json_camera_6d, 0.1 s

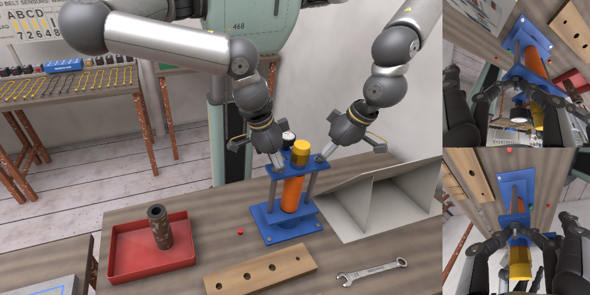R 146 46 677, 36 68 64, -21 -60 77, 10, tips 0 -16 143, 23 78 145, 0 12 146, -23 78 145. L 278 22 696, -23 60 76, -67 47 -58, 8, tips 0 15 143, 23 -95 135, 0 -12 145, -23 -95 135. Base. Camera 734, -3 -78 -62
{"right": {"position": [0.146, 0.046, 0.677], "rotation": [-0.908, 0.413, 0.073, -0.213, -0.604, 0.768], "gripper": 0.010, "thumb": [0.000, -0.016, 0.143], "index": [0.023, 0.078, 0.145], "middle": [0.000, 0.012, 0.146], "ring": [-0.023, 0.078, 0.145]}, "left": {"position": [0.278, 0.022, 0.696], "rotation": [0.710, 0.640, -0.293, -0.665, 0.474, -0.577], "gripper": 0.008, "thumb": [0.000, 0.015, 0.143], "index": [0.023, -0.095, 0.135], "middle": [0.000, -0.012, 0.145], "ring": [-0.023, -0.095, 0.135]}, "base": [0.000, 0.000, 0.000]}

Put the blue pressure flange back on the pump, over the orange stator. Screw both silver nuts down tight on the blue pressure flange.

{"right": {"position": [0.146, 0.046, 0.676], "rotation": [-0.908, 0.412, 0.075, -0.211, -0.604, 0.769], "gripper": 0.000, "thumb": [0.000, 0.000, 0.136], "index": [0.023, 0.078, 0.145], "middle": [0.000, -0.021, 0.126], "ring": [-0.023, 0.079, 0.144]}, "left": {"position": [0.278, 0.022, 0.696], "rotation": [0.710, 0.641, -0.293, -0.666, 0.474, -0.576], "gripper": 0.000, "thumb": [0.000, 0.012, 0.143], "index": [0.023, -0.094, 0.136], "middle": [0.000, -0.007, 0.144], "ring": [-0.023, -0.095, 0.135]}, "base": [0.000, 0.000, 0.000]}
